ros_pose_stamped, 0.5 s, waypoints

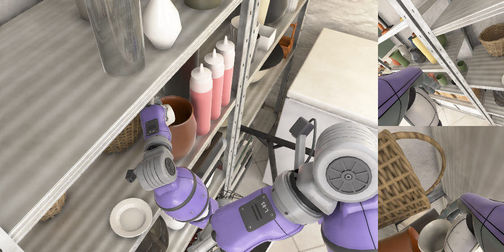R 445 -505 1341, -41 -68 -61, 16 -72 68, 59, tips 15 10 124, 24 86 126, 7 82 125, -10 43 56. L 417 -49 1529, 0 0 -100, -100 0 0, 96, tips 15 12 123, 21 -106 124, 4 -106 125, -13 -107 122. Camera 529 129 2024, -16 -64 -75, -97 26 -1
right_pose: {position: {x: 0.4449, y: -0.5053, z: 1.3410}, orientation: {x: 0.898, y: -0.005, z: -0.225, w: 0.377}}
right_gripper: {position: 0.0591}
right_thumb: {thumb_x: 0.0151, thumb_y: 0.0099, thumb_z: 0.1244}
right_index: {index_x: 0.0237, index_y: 0.0856, index_z: 0.1256}
right_middle: {middle_x: 0.0065, middle_y: 0.0824, middle_z: 0.1255}
right_ring: {ring_x: -0.0102, ring_y: 0.0429, ring_z: 0.0559}
left_pose: {position: {x: 0.4174, y: -0.0493, z: 1.5291}, orientation: {x: 0.707, y: -0.707, z: 0.000, w: 0.000}}
left_gripper: {position: 0.0960}
left_thumb: {thumb_x: 0.0150, thumb_y: 0.0120, thumb_z: 0.1231}
left_index: {index_x: 0.0211, index_y: -0.1057, index_z: 0.1242}
left_middle: {middle_x: 0.0040, middle_y: -0.1062, middle_z: 0.1253}
left_ring: {ring_x: -0.0125, ring_y: -0.1069, ring_z: 0.1215}

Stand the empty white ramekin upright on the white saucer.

right_pose: {position: {x: 0.4954, y: -0.4394, z: 1.3110}, orientation: {x: 0.954, y: -0.043, z: 0.057, w: 0.291}}
right_gripper: {position: 0.0444}
right_thumb: {thumb_x: 0.0157, thumb_y: 0.0239, thumb_z: 0.1234}
right_index: {index_x: 0.0227, index_y: 0.0794, index_z: 0.1255}
right_middle: {middle_x: 0.0064, middle_y: 0.0757, middle_z: 0.1245}
right_ring: {ring_x: -0.0102, ring_y: 0.0430, ring_z: 0.0559}
left_pose: {position: {x: 0.4173, y: -0.0490, z: 1.5293}, orientation: {x: 0.707, y: -0.707, z: 0.000, w: 0.000}}
